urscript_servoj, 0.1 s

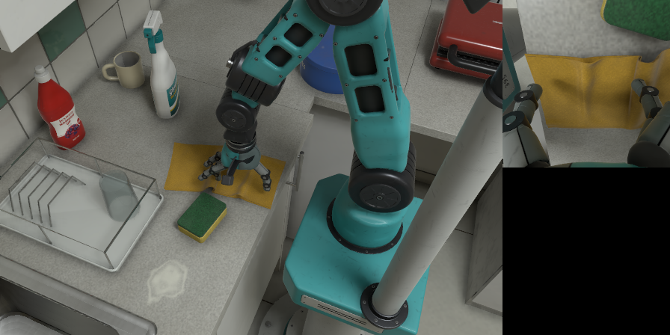R joints -8 14 144 0 22 0, 291 37 41, -1 0 -100, 99 14 -1, 94, tips 0 -55 122, 19 86 108, 0 54 123, -19 86 108. Camera 47 579 833, 24 -58 -78, -92 -39 0
servoj([-0.1374, 0.2373, 2.5204, 0.0010, 0.3901, -0.0070])
rq_move(29)
set_thumb([0.000, -0.055, 0.122])
set_index([0.019, 0.086, 0.108])
set_middle([0.000, 0.054, 0.123])
set_ring([-0.019, 0.086, 0.108])

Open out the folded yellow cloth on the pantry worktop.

servoj([-0.1250, 0.2677, 2.4155, -0.0003, 0.4592, -0.0418])
